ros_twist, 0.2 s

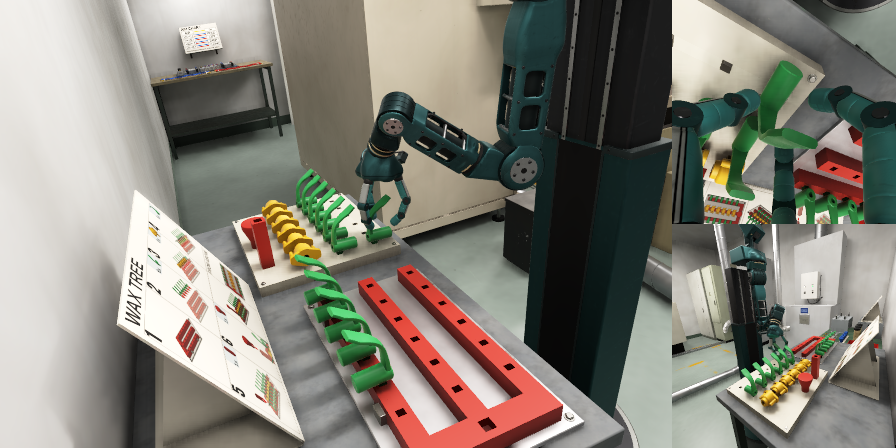R 344 -129 934, 12 6 -99, -2 100 6, 47, tips 0 -32 152, 28 16 153, -28 16 153. Base. Camera 688 685 1369, -26 -86 -44, -93 34 -13

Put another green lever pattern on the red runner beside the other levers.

twist: {linear: {x: 0.003, y: -0.002, z: -0.085}, angular: {x: -0.09, y: 0.19, z: 0.00}}
gripper: {position: 0.048}
thumb: {thumb_x: 0.000, thumb_y: 0.000, thumb_z: 0.000}
index: {index_x: 0.000, index_y: 0.000, index_z: 0.000}
middle: {middle_x: 0.000, middle_y: 0.000, middle_z: 0.000}
cmd_vel: {linear: {x: 0.000, y: 0.000}, angular: {z: 0.00}}
